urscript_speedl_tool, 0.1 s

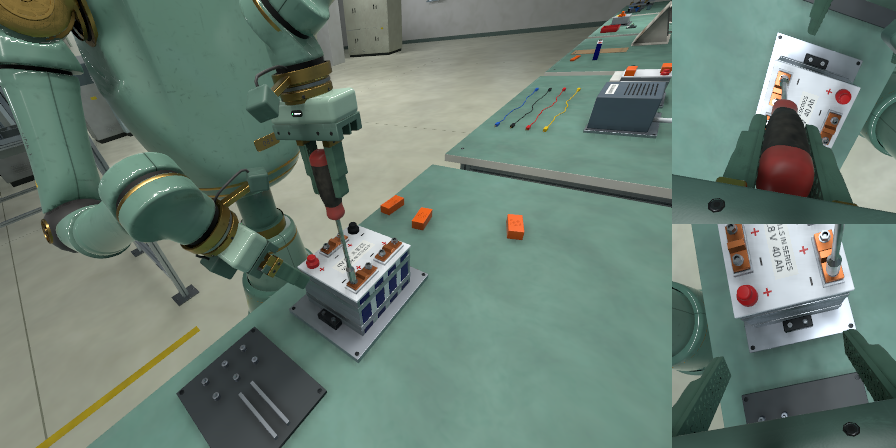R -137 304 346, 34 86 37, 73 0 -68, 94. L -38 193 376, 6 100 -5, -78 8 62, 29. Base. Camera 504, -9 57 82, 99 15 0

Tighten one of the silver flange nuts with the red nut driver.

speedl(in_tool([0.000, 0.000, 0.000, 0.00, 0.00, 0.00]), a=5) # right
rq_move(37) # right
speedl(in_tool([0.001, -0.003, 0.007, 0.00, 0.00, 0.00]), a=5) # left
rq_move(209) # left
set_base([0.000, 0.000, 0.00])
